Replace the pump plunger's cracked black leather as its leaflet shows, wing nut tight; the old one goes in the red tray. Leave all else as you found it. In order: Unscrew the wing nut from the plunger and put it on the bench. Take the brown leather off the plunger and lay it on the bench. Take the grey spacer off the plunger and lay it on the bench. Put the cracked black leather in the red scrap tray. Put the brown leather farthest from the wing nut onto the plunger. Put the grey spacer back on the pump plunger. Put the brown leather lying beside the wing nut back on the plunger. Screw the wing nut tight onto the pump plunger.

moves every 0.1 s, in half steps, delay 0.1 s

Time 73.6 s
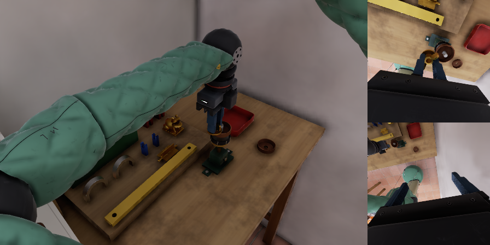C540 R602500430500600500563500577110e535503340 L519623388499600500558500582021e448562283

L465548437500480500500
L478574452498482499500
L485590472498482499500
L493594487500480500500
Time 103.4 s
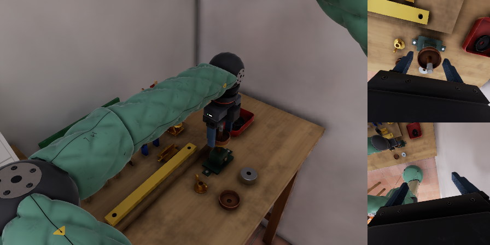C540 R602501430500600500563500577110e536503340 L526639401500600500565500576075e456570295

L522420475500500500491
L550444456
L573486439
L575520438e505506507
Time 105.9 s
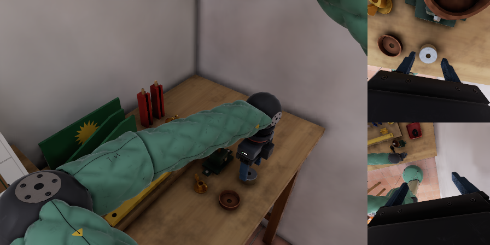C540 R602500430500600500563500577110e536503340 L547660384500600500565500576066e457581298

L500516496500500500460
L500508496500500500460
L501502498500500500460
L501498498500500500460
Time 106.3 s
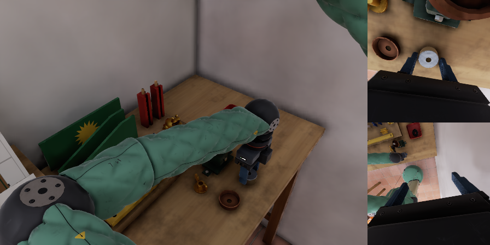C540 R602500430500600500563500577110e536503340 L547664384500600500565500576048e458583299

L501498498502500501490
L499498497502500501490
L499498497500500500490
hold
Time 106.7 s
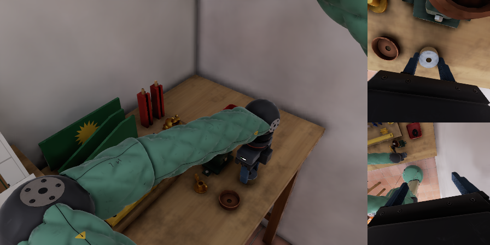C540 R602500430500600500563500577110e536503340 L547664384500600500565500576048e458583299

hold
hold
L501474498
L501446498
L499416497
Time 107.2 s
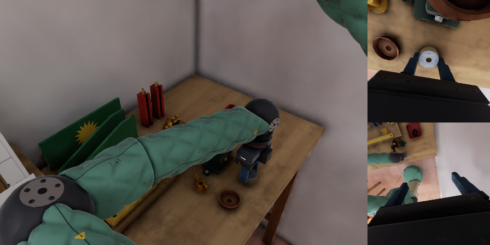C540 R602501430501600500563500577110e536503340 L547661384500600500565500576048e457581298

L499396497
L498390499e499444493
L498390504
L490396506
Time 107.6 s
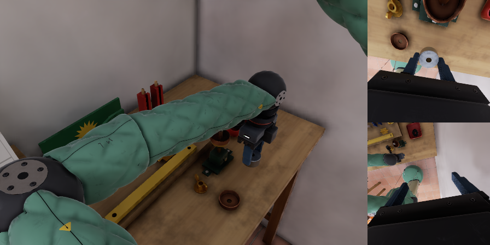C540 R602500430500600500563500577110e536503340 L547642384500600500565500576048e457571297

L478400511
L458426528
L439450547
L429480558
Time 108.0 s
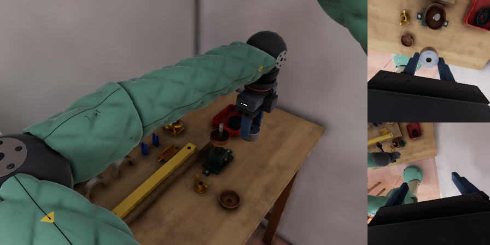C540 R602500430500600500563500577110e535503340 L541622388500600500565500576048e457561294

L435500554
L455512538
L480518517
L491512504
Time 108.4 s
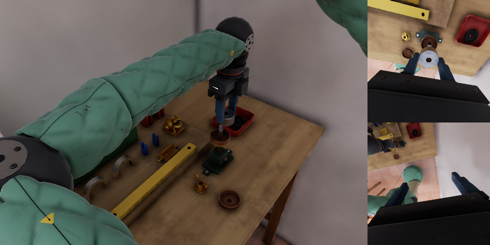C540 R601501430501600500563500577110e536503340 L528621400500600499565500576048e457562295

L496502500
hold
hold
hold
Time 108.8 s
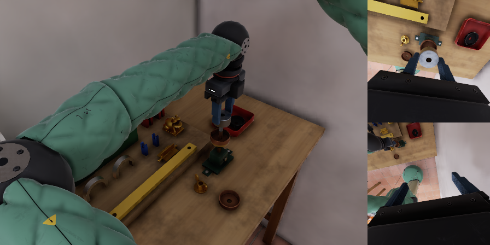C540 R602500430500600500563500577110e536503340 L527623401500600500565500576048e457564295

L499500497
L499502497
L499508497
L500514496
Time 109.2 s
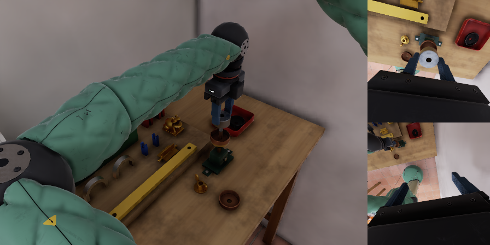C540 R602501430500600500563500577110e536503340 L526624401500600500565500576048e457564295

hold
hold
L501496498
hold
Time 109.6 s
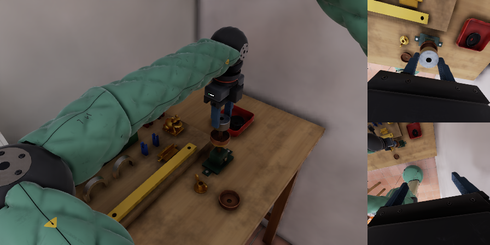C540 R602501430500600500563500577110e536503340 L526626401500600500565500576048e456565295

L501500498
L501514498e503510506
L499528497
L499534497
L499536497
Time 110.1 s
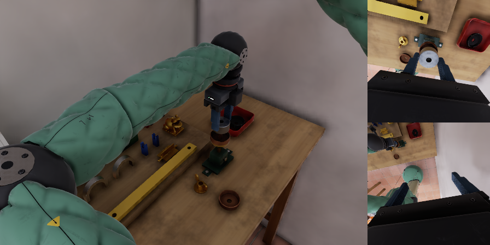C540 R602500430500600500563500577110e536503340 L526630401500600500565500576048e457566295

L499544497
L499540497
L499510497
hold
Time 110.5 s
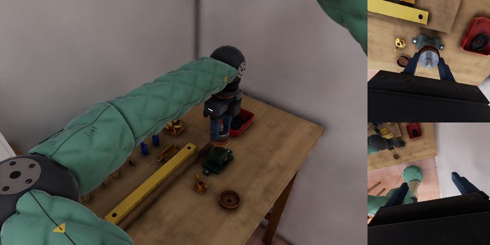C540 R602501430501600500563500577110e536503340 L526638401500600500565500576048e456571296

hold
hold
L498496499500500500518
hold
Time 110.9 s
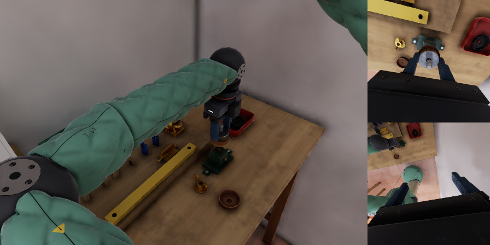C540 R602500430500600500563500577110e536503340 L526639401500600500565500576048e456571296

hold
hold
L502492496
L502474496
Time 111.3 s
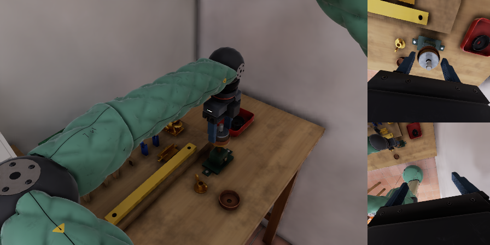C540 R602501430501600500563500577110e536503340 L526639401500600500565500576066e456571296

L502452492
L503440472
L507440447500500500509
L509460423
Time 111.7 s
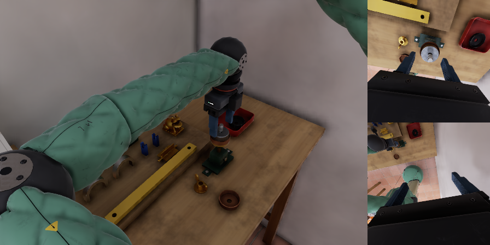C540 R602501430500600500563500577110e536503340 L526630399500600500565500576066e455567294

L512484405
L512502400500500500500
L512514405
L511538415e469522456
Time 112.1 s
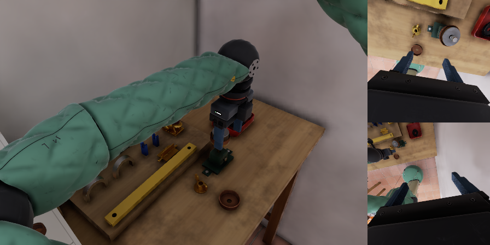C540 R602500430500600500563500577110e536503340 L529626380500600501565500576075e448563283

L509562428e475532466
L505578453
L503588477
L505592491
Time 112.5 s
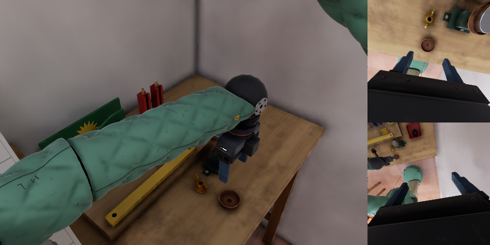C540 R602500430500600500563500577110e536503340 L530639365500600501565500576075e443569276

L504584497
L501560498
L502536496
L502516496
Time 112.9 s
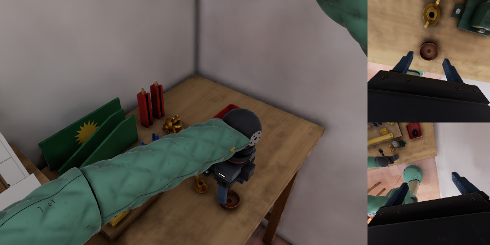C540 R602501430501600500563500577110e536503340 L531657364500600500565500576075e442580277

hold
L499498497
hold
hold
L501498498
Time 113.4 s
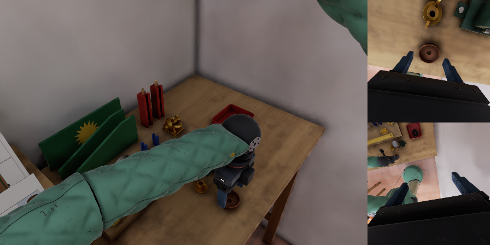C540 R602500430500600500563500577110e536503340 L531660364500600500565500576075e442581277

L501500498
L500516500
L501530503
L502532501
L501524498500500500460
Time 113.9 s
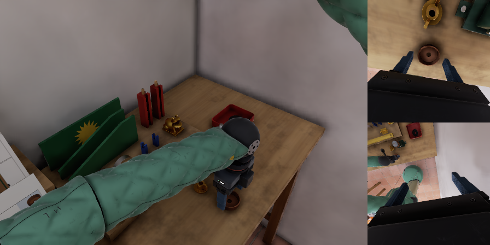C540 R602500430500600500563500577110e536503340 L531663364500600500565500576075e443584278

L501512498500500500460
L501502498500500500460
L499498497502500501460
L499498497502500501490
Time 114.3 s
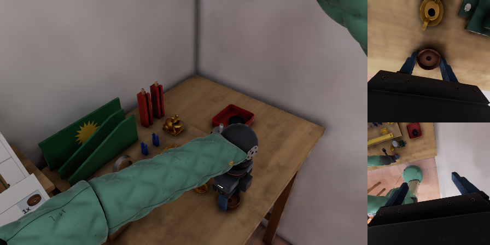C540 R602500430500600500563500577110e536503340 L531667365500600500565500576057e443586278

L499498497500500500490
L501498498500500500490
hold
hold
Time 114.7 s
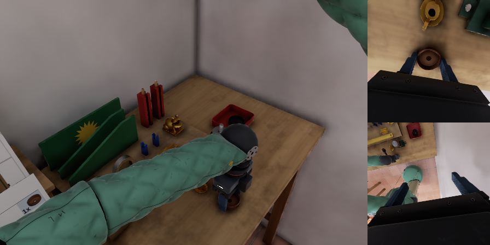C540 R602501430501600500563500577110e536503340 L531667365500600500565500576057e443586278

hold
L501474498
L501448498e499470497
L500420496
L500400496
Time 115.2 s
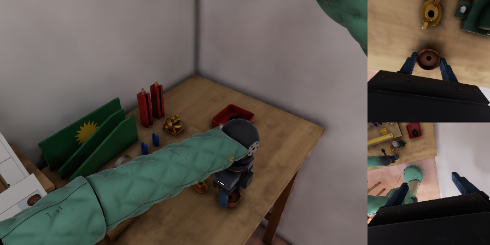C540 R602500430501600500563500577110e536502340 L531662365500600500565500576057e443582278

L502396496
L500394500
L497400510
L496402525
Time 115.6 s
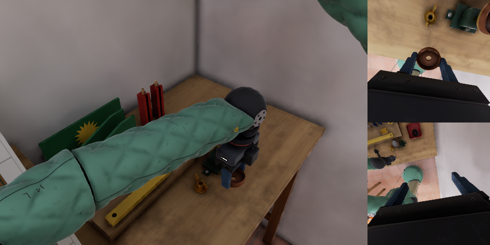C540 R602500430500600500563500577110e535502340 L531640365500600500565500576057e443570276

L493422553e521466525
L489444578e529478540
L487472593
L486494599
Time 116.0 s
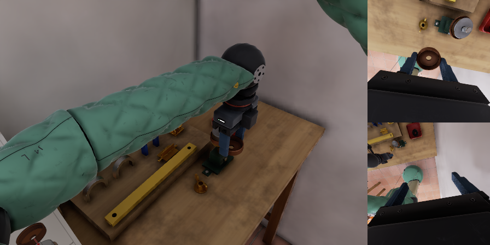C540 R602500430501600500563500577110e536502340 L528622379500600500565500576057e449561284

L487506593
L488510584
L492516554
L498518526
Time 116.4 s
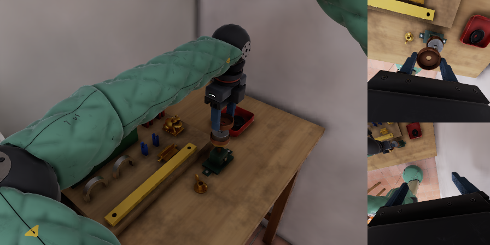C540 R602501430501600500563500577110e535502340 L526623397500600499565500576057e455563293

L501510507
L503500499
L501498498
hold
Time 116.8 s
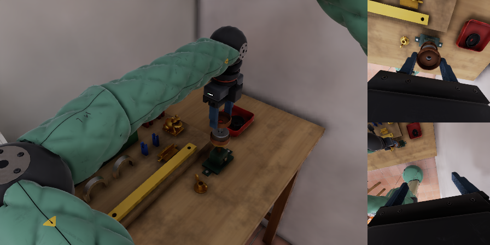C540 R602500430500600500563500577110e535502340 L526626401500600500565500576057e456565295

hold
hold
L505500496
L507504495
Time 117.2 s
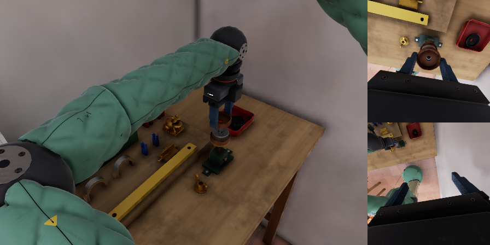C540 R602501430500600500563500577110e535502340 L526626401500600500565500576057e456565295

L505510496
L502514496
L502510496
hold
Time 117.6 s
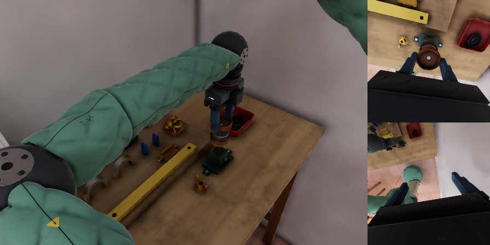C540 R602500430500600500563500577110e535502340 L527629401500600500565500576057e457566295

hold
hold
L501508498
L501522498
L502522496
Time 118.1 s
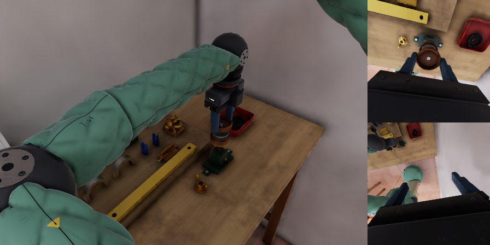C540 R602500430500600500563500577110e535502340 L527630401500600500565500576057e457567296

L502516496
L501506498
hold
hold
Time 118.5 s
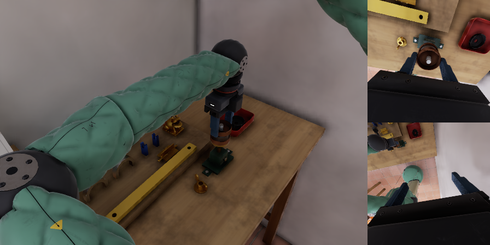C540 R602500430500600500563500577110e535502340 L527634401499600500565500576057e457569296

hold
L501504498500500500518
hold
hold
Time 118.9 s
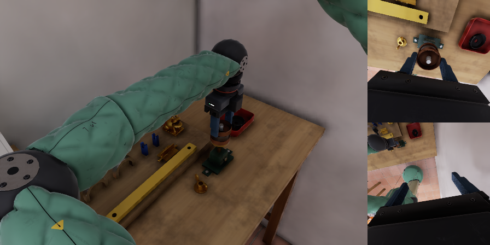C540 R602501430500600500563500577110e535503340 L527634401499600500565501576057e457569296

hold
L500492496
L501474494
L498456490
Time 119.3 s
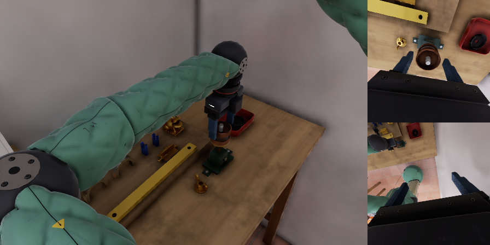C540 R602501430500600500563500577110e535502340 L527635401499600500565501576075e457569296

L483454468
L465464441500502500471e463486449
L452482423e450498431
L451502418e450510428
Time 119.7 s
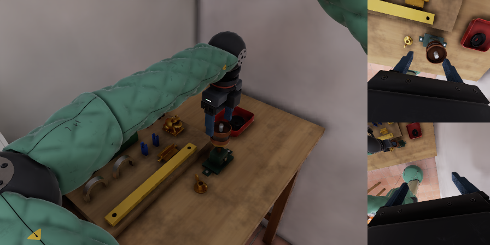C540 R602501430500600500563500577110e535503340 L523626394499600500566500576075e452564289

L457530428e455526436
L465556441498502499500e465536450
L481576463
L491588479
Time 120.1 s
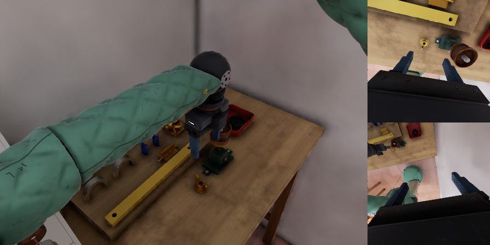C540 R602500430501600500563500577110e536503340 L513633379500600500566500575067e442567275

L497588492500502500500
L499578497
L499554497
L502530496
